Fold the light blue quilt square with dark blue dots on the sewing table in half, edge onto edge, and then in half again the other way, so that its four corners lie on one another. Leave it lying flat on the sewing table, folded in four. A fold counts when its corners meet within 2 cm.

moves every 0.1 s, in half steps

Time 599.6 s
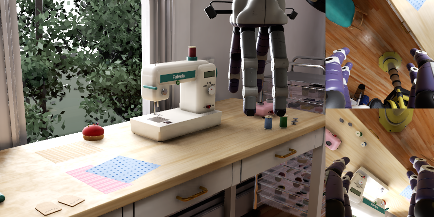C513 R590544614500600500498500400202t529383735i529616735m471616735r471384735e671480697 L557542481500600500502500600202t529617735i529383734m471383734r471617734e607481377

Lt500499500i500501500m500501500r500499500
L489506510500496500500t500488500i500512500m500512500r500488500
L473516525500490500500t500488500i500512500m500512500r500488500
L456528541500482500500t500490500i500511500m500511500r500489500
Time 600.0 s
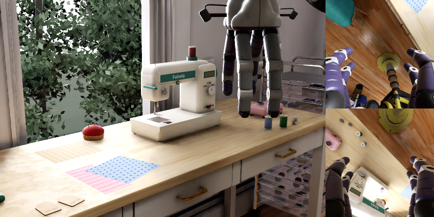C513 R590544614500600500498500400202t529383735i529616735m471616735r471384735e671480697 L553544484500600500496500600184t529605735i529395735m471395735r471605735e606479379

L443536552500476500500t500494500i500511500m500511500r500489500
L434540558502474501500t500495500i500511500m500511500r500489500
L433542560502474504500t500495500i500511500m500511500r500489500
L433542560502474504500t500493500i500511500m500511500r500489500
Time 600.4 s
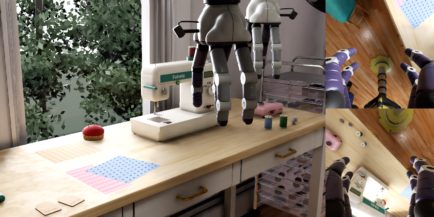C513 R590544614500600500498500400202t529383735i529616735m471616735r471384735e671480696 L539553497502600498476502597163t529597735i529409735m471409735r471591735e599468395

L436540559504474505500t500492500i500511500m500511500r500489500
L435540561504474505500t500492500i500511500m500511500r500489500
L436540559504476505500t500491500i500511500m500511500r500489500
L435540561504476505500t500491500i500512500m500512500r500489500e457500558
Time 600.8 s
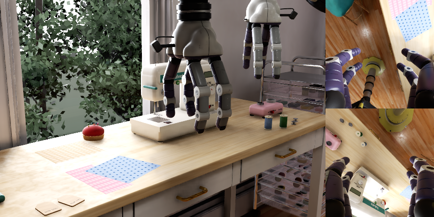C513 R590544614500600500498500400202t529383735i529616735m471616735r471384735e671480696 L525562510503600498458503591137t529586735i529423735m471423735r471577735e589462413

L433540560503474507500t500491500i500512500m500512500r500488500e444522545
L433540560503474507500t500491500i500512500m500512500r500488500e434540539
L432542562504474505500t500490500i500512500m500512500r500488500e436546540
L433542560504474505500t500490500i500512500m500512500r500488500e439548542
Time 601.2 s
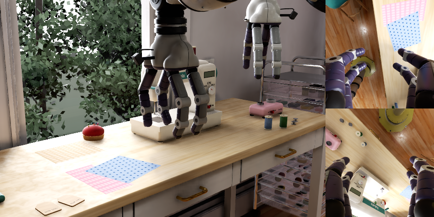C513 R590544614500600500498500400202t529383735i529616735m471616735r471384735e671480696 L510571523502600498440502580109t529573735i529438735m471438735r471562735e575468426

L432542562504474505500t500491500i500512500m500512500r500488500e438554544
L433542560504474505500t500489500i500512500m500512500r500488500e441552546
L434542558504474505500t500488500i500512500m500512500r500488500e446554547
L434540558504474505500t500488500i500512500m500512500r500488500e455542555
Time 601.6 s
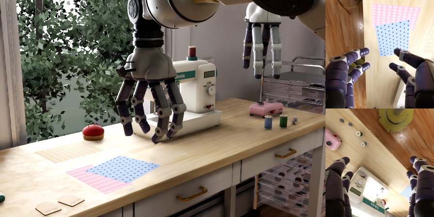C513 R590544614500600500498500400202t529383735i529616735m471616735r471384735e671480696 L495580536502600499425502566079t529558735i529453735m471453735r471547735e561480439

L434542558502476504500t500488500i500513500m500513500r500487500e467528566
L443536554502478504500t500487500i500513500m500513500r500487500e475520564
L454530545501482505500t500487500i500511500m500511500r500489500
L471516524503488507500t500487500i500506500m500506500r500494500
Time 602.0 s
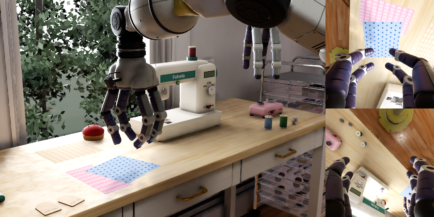C513 R590544614500600500498500400202t529383735i529616735m471616735r471384735e671480696 L484588547502600499416503554047t529541735i529469735m471469735r471532735e554485455

L487504511t500487500i500503500m500503500r500497500
Lt500496498i500507498m500507498r500493498
Lt500490496i500518494m500518494r500481494
L501500498t500497500i500499500m500499500r500501500
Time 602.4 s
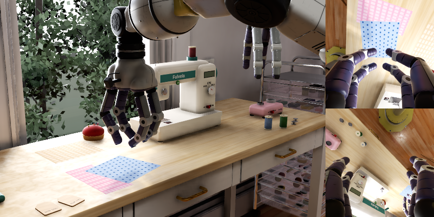C513 R590544614500600500498500400202t529383735i529616735m471616735r471384735e671480697 L483588547500600500415500553023t529529732i529481731m471481731r471519731e554485455

L498508492
L492518479500502500500
L487528468
L484534462500502500500
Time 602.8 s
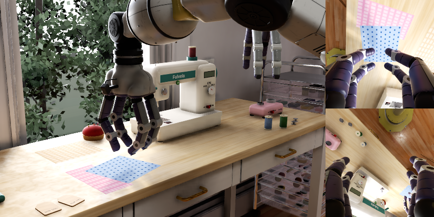C513 R590544614500600500498500400202t529383735i529616735m471616735r471384735e672480697 L481592542500600500416500554033t529530734i529471734m471471734r471529734e553487452

L484536462500502500500
L486538466
L491538476500502500500
L496534488e494518487
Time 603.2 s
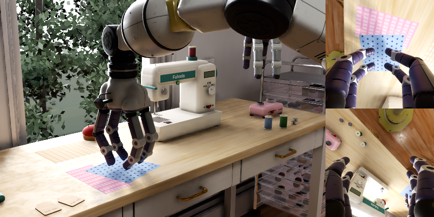C513 R590544614500600500498500400202t529383735i529616735m471616735r471384735e672480697 L478600536501600500417501555034t529530734i529471734m471471734r471530734e552490448

L498528496
L500522500
L503516499
L501516498
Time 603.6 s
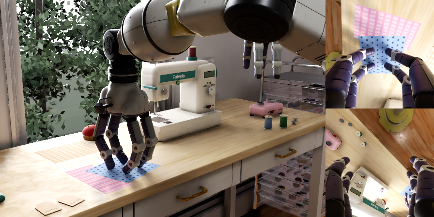C513 R590544614500600500498500400202t529383735i529616735m471616735r471384735e671480697 L478603536500600500417500555033t529529734i529471734m471471734r471529734e551492447

Li500499501m500499501
hold
Lt500501501r500501501
L509512501500502500500
L523508505500504500500i500498501m500498501
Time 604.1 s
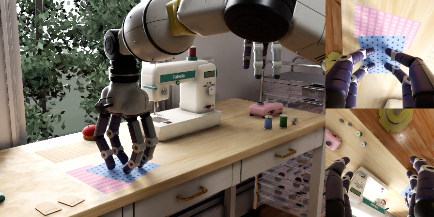C513 R590544614500600500498500400202t529383735i529616735m471616735r471384735e671480697 L479602536499600500417500556033t530530735i529471734m471472734r471530734e551492447

L534506506500506500500
L536506506501508498500
L536506503499508497500m500497501r500500501
L535506500499508497500
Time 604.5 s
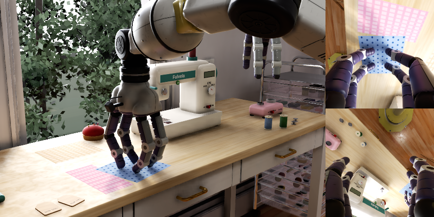C513 R590544614500600500498500400202t529383735i529616735m471616735r471384735e672481697 L486602537499600500421499561034t530530735i529471735m471471734r471530735e553490444

L533506499499506497500
L534506495499506497500i500498501
L533506492499508497500e504502479
L532506489498508499500e503506476
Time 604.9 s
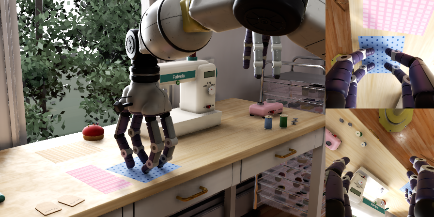C513 R590544614500600500498500400202t529383735i529616735m471616735r471384735e671480697 L493602536499600500424499565035t530530735i529470735m471470735r471530735e555488440

L532506487498506499500m500498501e507502474
L531506484499506497500e507498476
L530506481499508497500t500499499r500500499
L530506481499508497500
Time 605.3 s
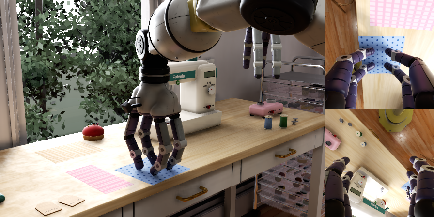C513 R590544614500600500498500400202t529383735i529616735m471616735r471384735e672480697 L500602533499600500428499569034t530530735i529470735m471471735r471530735e557488434

L530506481499506497500i500498500m500497501
L529506483499506497500
L523506486
L510506492498502499500
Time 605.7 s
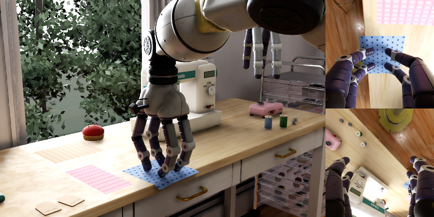C513 R590544614500600500498500400202t529383735i529616735m471616735r471384735e671480697 L505602530500600500430499571034t530529734i529470734m471471734r471530734e559487429

L504492498
L500470500
L503458495505500503500i500500501m500499500
L512464488511500509500i500501500m500502499e524502442
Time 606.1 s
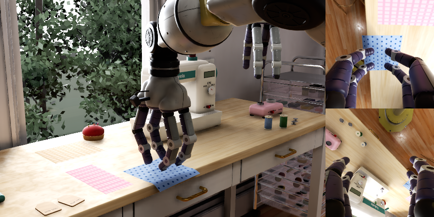C513 R590544614500600500498500400202t529383735i529616735m471616735r471384735e671480697 L506596529498600502430497572035t530529734i529469735m471468735r471530734e561486427

L518484478516500517500
L523498474522500521500
L527504472526500523500
L529508468526500523500
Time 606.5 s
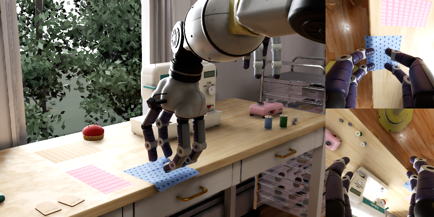C513 R590544614500600499498499400202t529383735i529616735m471616735r471384735e672481697 L510595524480596518433473569034t530529734i529470735m471470735r471530734e570491405

L529510471527500521500
L527510472527502521500
L527512472525502520500e552600396
L524510477520500517500e544606412
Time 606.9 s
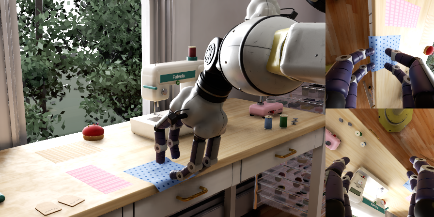C513 R590544614500600500498500400202t529383735i529616735m471616735r471384735e672481697 L515597519465586536440450562034t530529734i529470735m471470735r471530734e581510380

L521510480518500516500e540626424
L517514480517500515500e541632433
L514516485516500512500
L515518488516500512500
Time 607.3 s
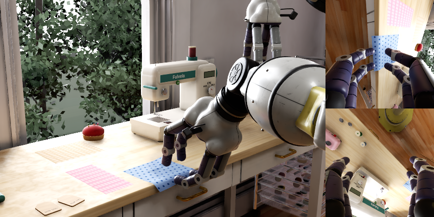C513 R590544614500600500498500400202t529383735i529616735m471616735r471384735e672481697 L519599516455576547447435555034t530529734i529470735m471470735r471530734e590539366

L509534489515500514500
L504554493516500517500e556642473
L495550504517500515500
L487530513517498515500
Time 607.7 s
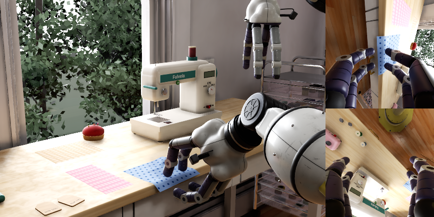C513 R590544614500600500498500400202t529383735i529616735m471616735r471384735e672481697 L518608517447564555456423546034t530529734i529470735m471470735r471530734e601568360

L482510517513498513500
L484504518509500508500
L488502512507500504500
hold
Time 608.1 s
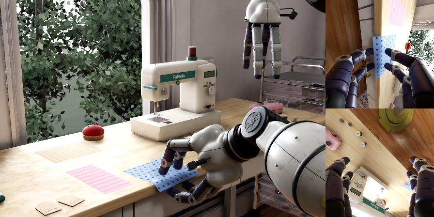C513 R590544614500600500498500400202t529383735i529616735m471616735r471384735e672480697 L515608520443557559460418541034t530529734i529470735m471470735r471530734e603572360

hold
hold
L502498497t500499500i500503500m500502500r500499500
L504494493t500496500i500506500m500505500r500496500
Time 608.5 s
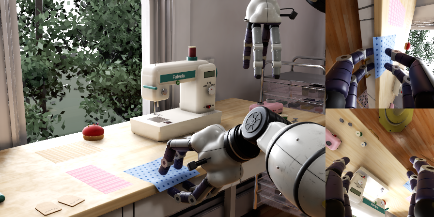C513 R590544614500600500498500400202t529383735i529616735m471616735r471384735e672481697 L516607519443557559460418541032t530529734i529471735m471471735r471529734e604573360

L506494494
L504496498t500496501i500506500m500505500r500496501
L502494497t500496501i500506500m500505500r500496501
L502494497t500495500i500506500m500505500r500495500
